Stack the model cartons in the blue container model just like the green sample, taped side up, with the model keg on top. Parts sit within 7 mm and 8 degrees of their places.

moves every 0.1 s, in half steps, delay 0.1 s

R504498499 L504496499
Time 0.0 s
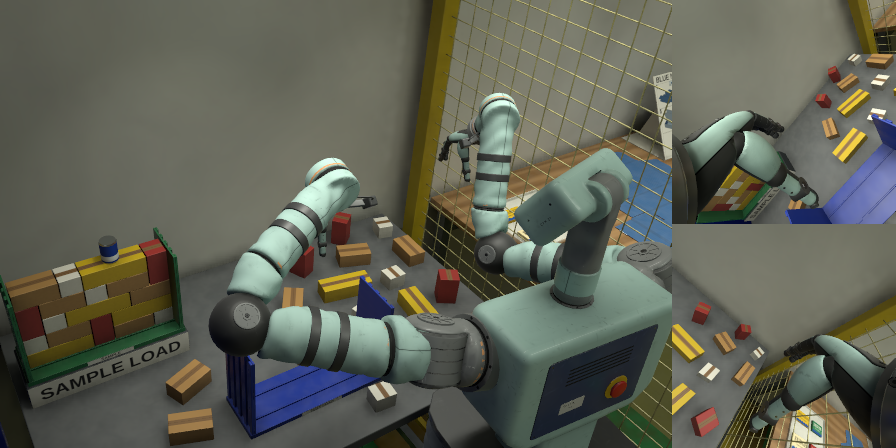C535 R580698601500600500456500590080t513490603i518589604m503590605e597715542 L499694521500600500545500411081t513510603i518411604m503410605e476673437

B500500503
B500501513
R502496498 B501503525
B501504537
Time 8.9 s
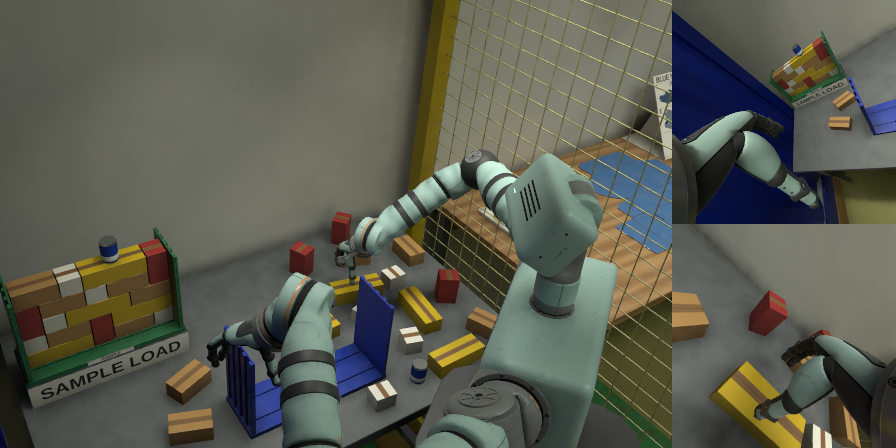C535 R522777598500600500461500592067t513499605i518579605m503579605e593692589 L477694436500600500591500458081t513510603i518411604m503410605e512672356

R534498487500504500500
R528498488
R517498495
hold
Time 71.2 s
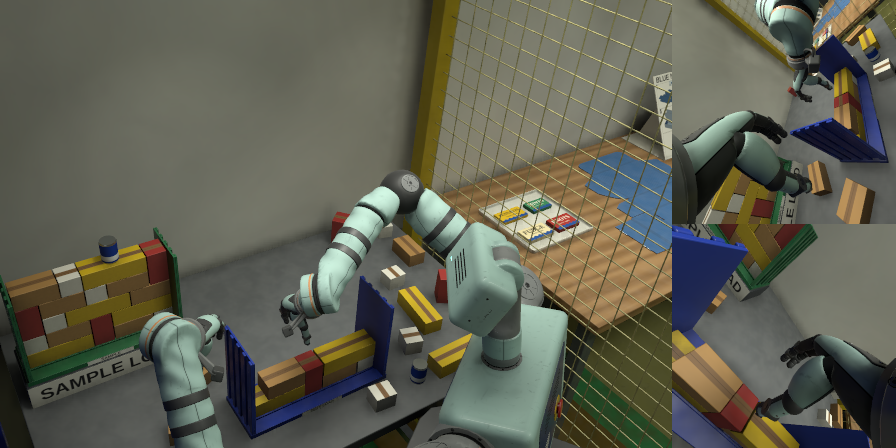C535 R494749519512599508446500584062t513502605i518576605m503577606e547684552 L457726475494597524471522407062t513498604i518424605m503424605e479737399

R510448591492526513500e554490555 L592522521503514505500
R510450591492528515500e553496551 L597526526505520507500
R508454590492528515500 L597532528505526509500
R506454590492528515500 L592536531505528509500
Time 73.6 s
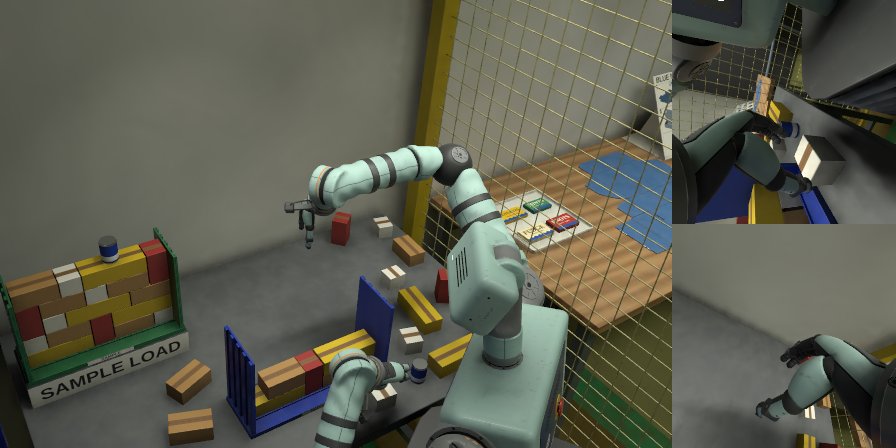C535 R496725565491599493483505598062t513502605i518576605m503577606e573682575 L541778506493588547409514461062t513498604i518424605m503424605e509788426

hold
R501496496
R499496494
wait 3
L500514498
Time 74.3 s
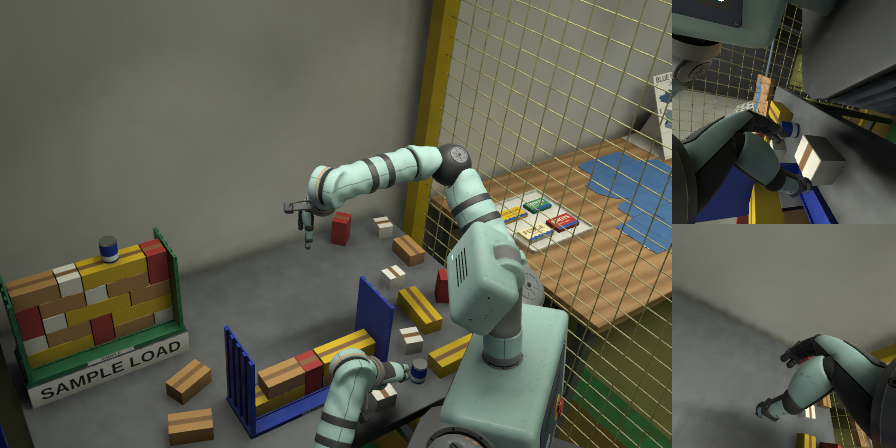C535 R496725565491599493483505598062t513502605i518576605m503577606e572681575 L541778506493588547409514461062t513498604i518424605m503424605e509788426

L500530498t500496500i500504500m500503500
L500534498t500491500i500509500m500508500
L502532498t500487500i500513500m500512500
L502524498t500488500i500513500m500512500e524518490
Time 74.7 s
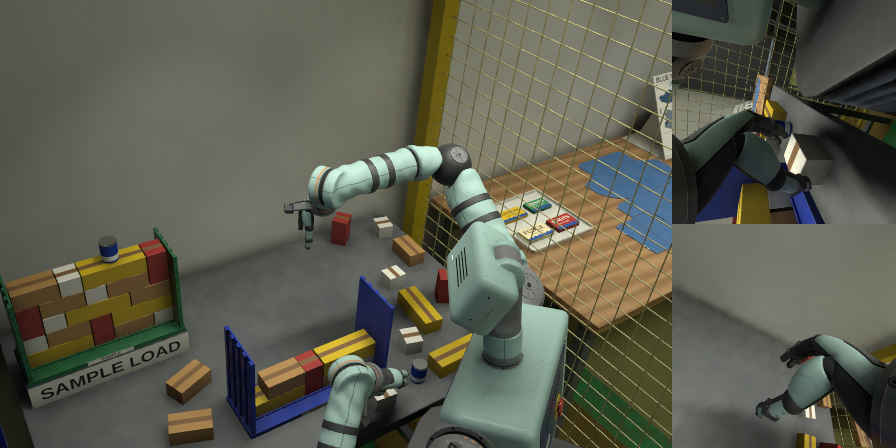C535 R496725565491599493483505598062t513502605i518576605m503577606e572681575 L541783506494588547409514462056t513495604i518427605m503426605e512791423

R502498498 L500514498t500501500i500499500m500509500
L500508500t501494500i500503500m500500499
Lt502487499i500506499m500501499
Lt502480498i500510499m500502499
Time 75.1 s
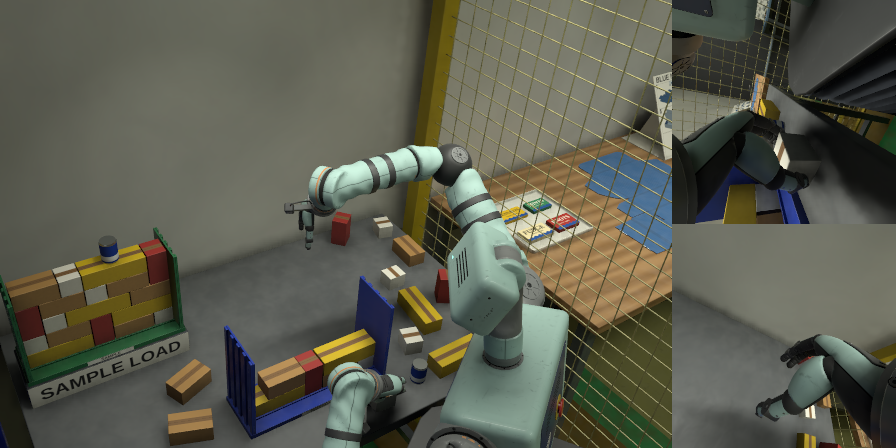C535 R496725565491599493483505598062t513502605i518576605m503577606e572682575 L541787506493588547409514462048t512493605i518432605m503433606e516793421

Lm500504499
L502494498i499512499m500506499
L500470498500498500500
L494442497500494500500
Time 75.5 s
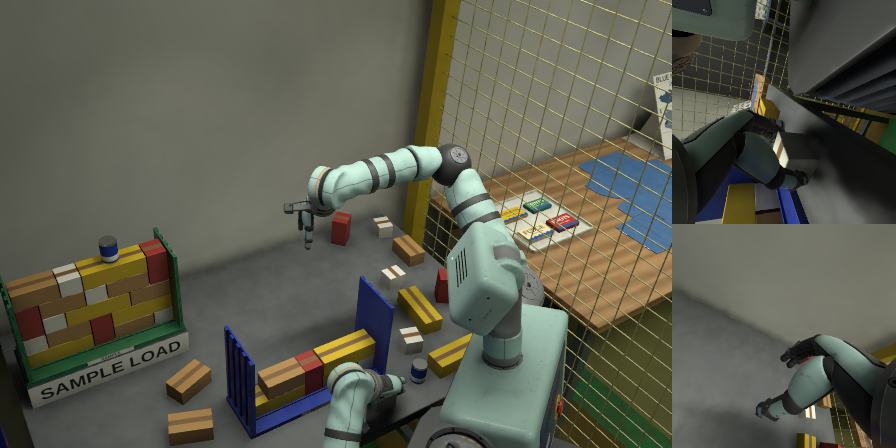C535 R496725565491599493483505598062t513502605i518576605m503577606e572682575 L541787506493588547409514461046t512490605i518432605m503432605e516793422

L479426495500484500500i500512498e454462521
L465426492500472500500e455462515
L461438492500466500500
L463452492502464500500
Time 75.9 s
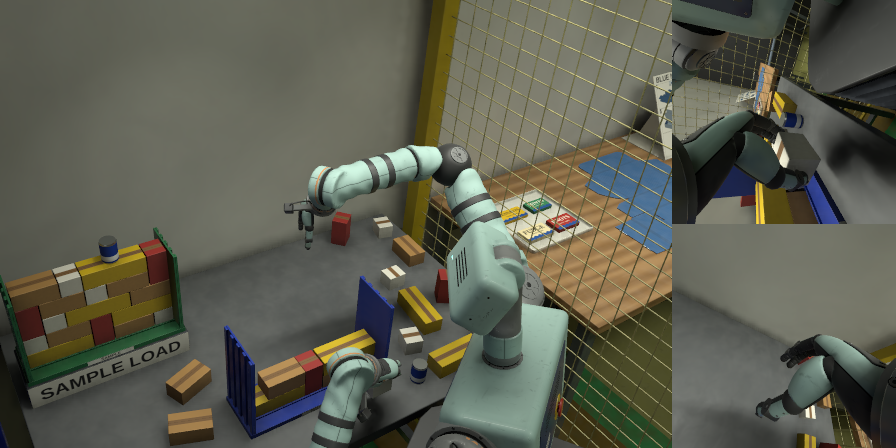C535 R496725565491599493483505598062t513502605i518576605m503577606e572682575 L536773506487588545414514450045t513491605i518433605m503432605e506785425

L463460492502464500500
L462464494500464500500e478476499
L460468494500464500500e480478499
L459470493500464500500e476476496
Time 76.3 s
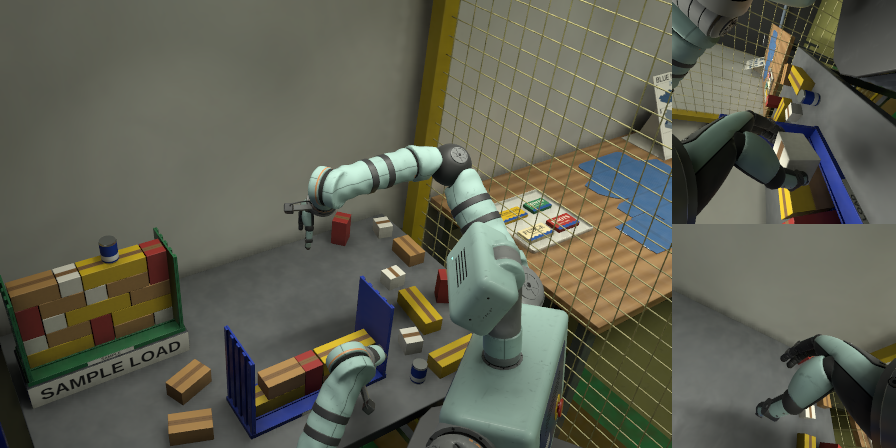C535 R496725565491599493483505598062t513502605i518576605m503577606e572682575 L527764504475588540431514428045t513491605i518433605m503432605e499779425

L457470493500464500500e474472498
L454472495500462502500
L456476495500464502500
L456476495502464500500
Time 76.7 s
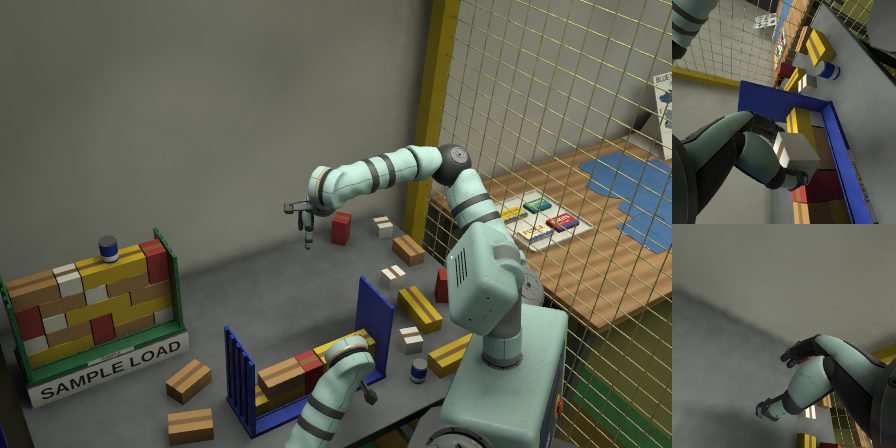C535 R496725565491599493483505598062t513502605i518576605m503577606e572682575 L517758503465588532454514412045t513491605i518433605m503432605e493772425

L454478495502464500500e484476497
L452480494500464502500e486476500
L452482494500464502500
L452482496500464500500
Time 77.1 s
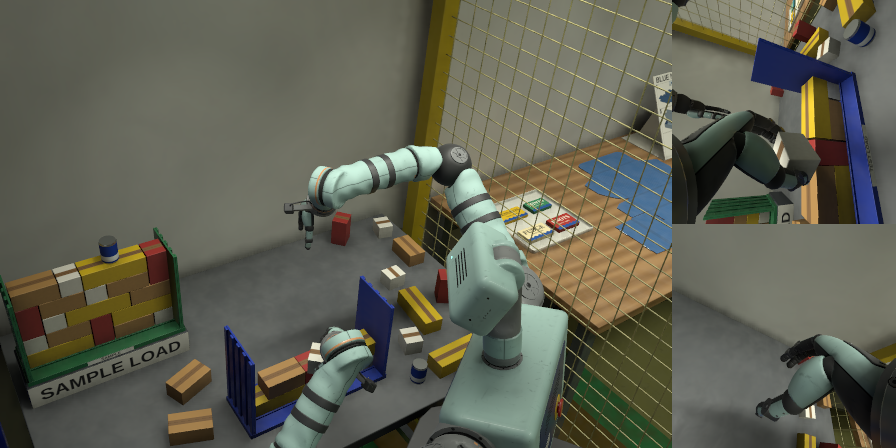C535 R496725565491599493483505598062t513502605i518576605m503577606e572681575 L504754501457588520484514402045t513491605i518433605m503432605e488764424

L452484496500462500500
L452486496500462502500
L450488496500464502500e491482503
L450492496500464500500e495488503
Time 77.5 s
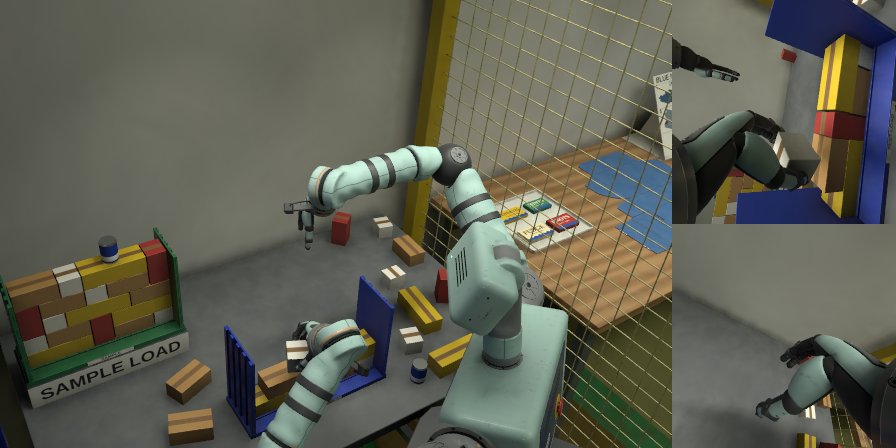C535 R496725565491599493483505598062t513502605i518576605m503577606e572682575 L494751500453588508509514401045t513491605i518433605m503432605e485758424

L448498496502464500500e496492501
L446508495502466502500e498500498
L448528494500470502500e505516495
L456542495500476500500e512528490
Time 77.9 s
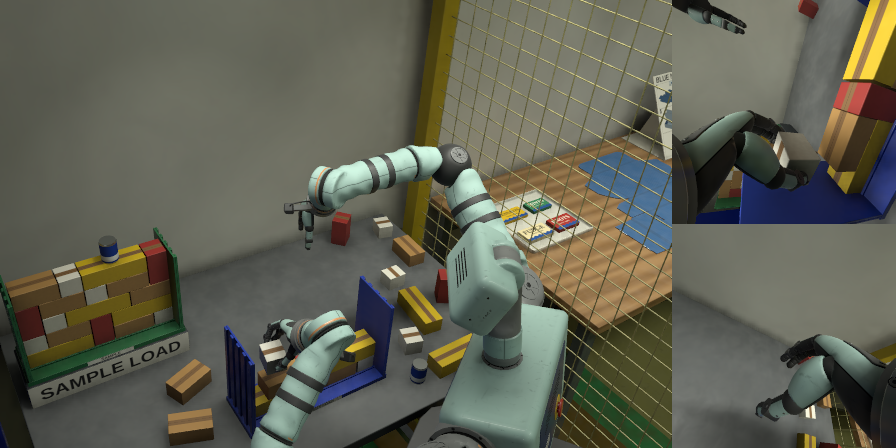C535 R496725565491599493483505598062t513502605i518576605m503577606e572682575 L482752499453588496535514408045t513491605i518433605m503432605e484756424

L474542498500486500500
L488532498
L498518498
hold
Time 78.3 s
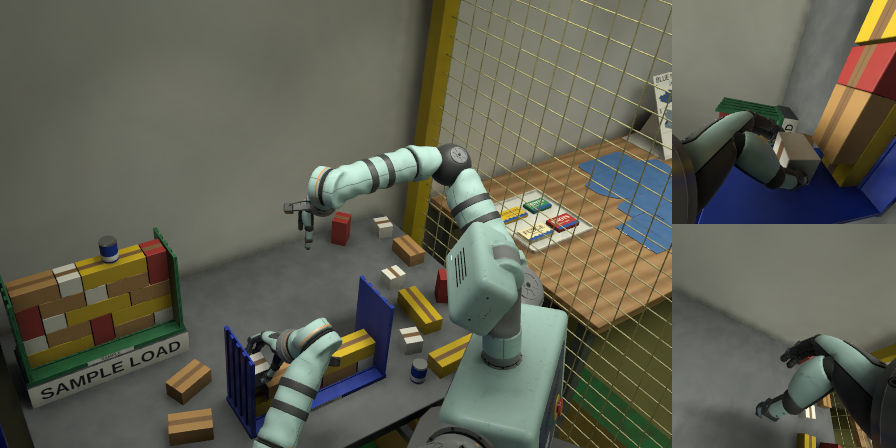C535 R496725565491599493483505598062t513502605i518576605m503577606e573682575 L475761498454588489546514412045t513491605i518433605m503432605e486761422

hold
hold
hold
L495496495498498502500
L487498492496496501500
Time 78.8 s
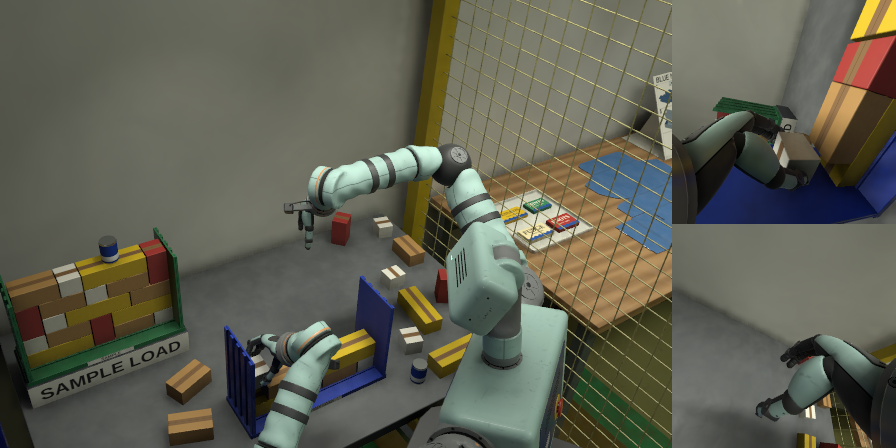C535 R496725565491599493483505598062t513502605i518576605m503577606e573682575 L474762498454588489546514412045t513491605i518433605m503432605e486762421

L491506493
L499512496
L502518498
L502526498
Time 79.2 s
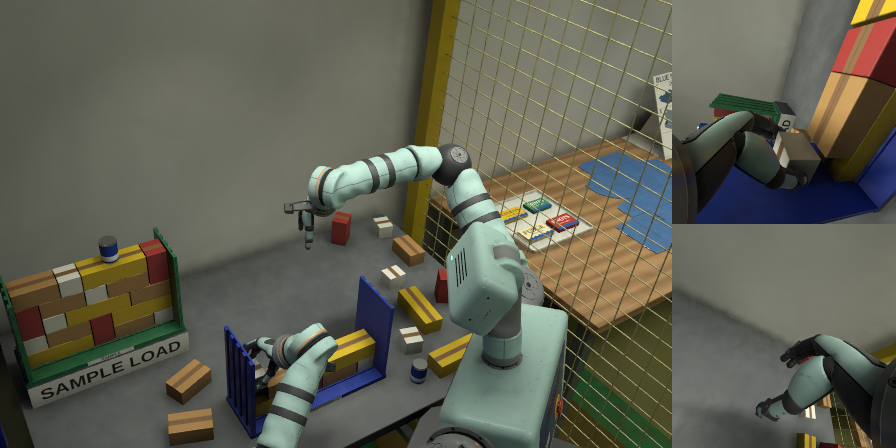C535 R496725565491599493483505598062t513502605i518576605m503577606e573682575 L473764497453588487547513413045t513491605i518433605m503432605e487762420

L504536499
L506540501
L504528501
L502512498t501486498i499508499m501504499
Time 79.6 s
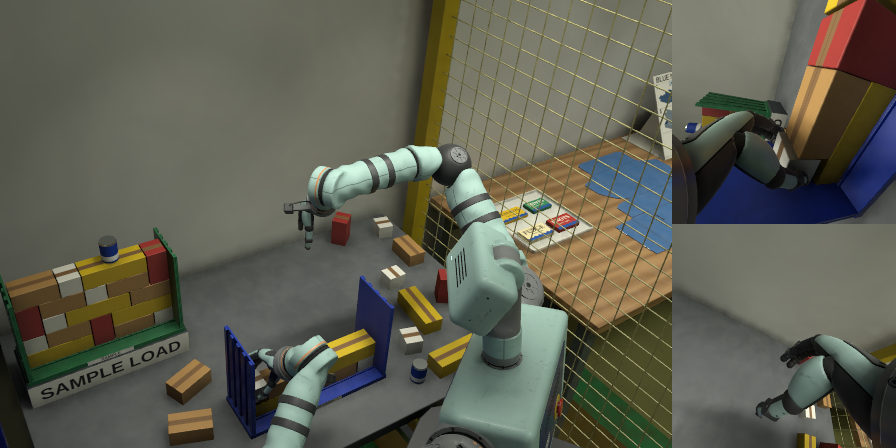C535 R496725565491599493483505598062t513502605i518576605m503577606e572682575 L473773498453588487548512413045t513491605i518433605m503432605e489767417

L502504498t500495500i500503500m500501500
L502500498t500501500i500499500m500499500
L502498498t500501500i500499500m500499500
Lt500502500i500498500m500498500
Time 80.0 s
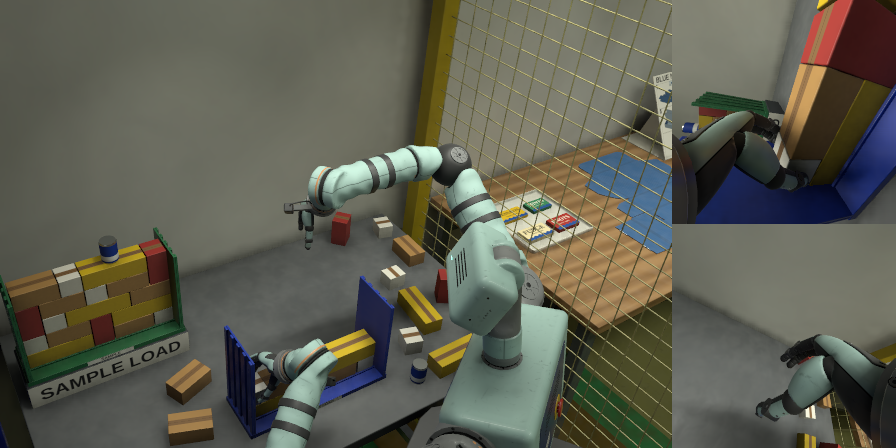C535 R496725565491599493483505598062t513502605i518576605m503577606e573682575 L473774498454588487548512413049t513493605i518431605m503431605e489768417

Lt500502500i500498500m500497500
Lt500505500i500494500m500494500
Lt500506500i500493500m500493500
Lt500504500
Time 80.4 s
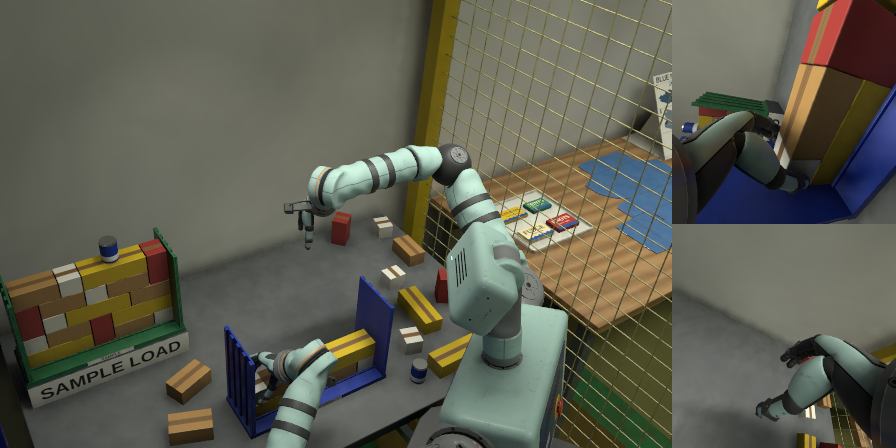C535 R496725565491599493483505598062t513502605i518576605m503577606e572682575 L473774498454588487548512413056t513495605i518428605m503427605e489768417

hold
R506502513i500501500 L502480498
R514514539500502502500 L502452498
R522524564499504504500 L510428502
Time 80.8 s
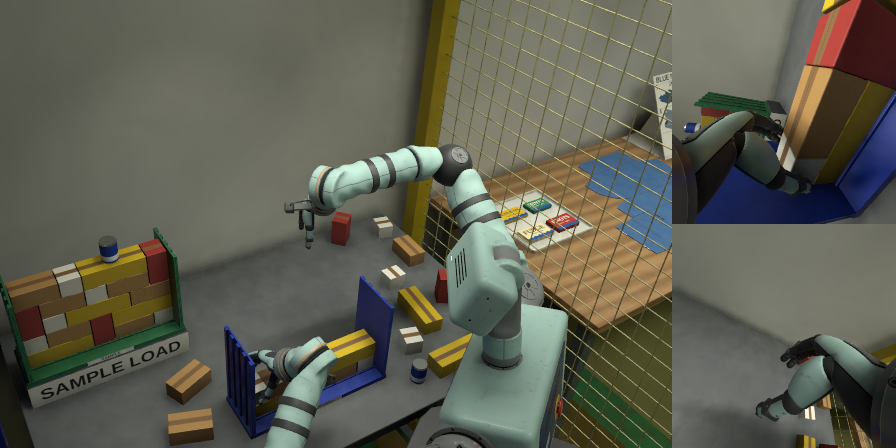C535 R496726567491599493483505598062t513502605i518577605m503577606e573682576 L473771497454588487547512413062t513498605i518424605m503423605e489767418

R529532586497508504500 L521408507
R532536594497512506500 L530398513
R531538596497514508500 L536396514e470406546
R530538594494514509500 L526400504e459368514
